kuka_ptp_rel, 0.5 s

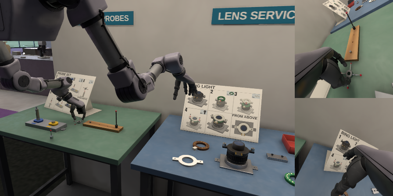R joints 18 18 88 4 -68 25, 584 -428 1120, 7 3 -100, 91 -41 5, 96, tips 15 -12 123, 26 105 124, 5 106 125, -16 106 122, -40 102 103. L joints 17 2 66 36 -64 -66, 510 202 917, 0 0 -100, -57 82 0, 19, tips 15 -23 125, 23 -70 126, 5 -43 74, -11 -40 66, -27 -38 59. Torso joints 716. Base. Camera -449 -623 1399, 90 34 -28, 36 -93 2

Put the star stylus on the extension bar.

L: PTP_REL {A1 0.81, A2 -0.09, A3 -2.54, A4 0.41, A5 1.39, A6 -1.14}
L: GRIP(19.4)
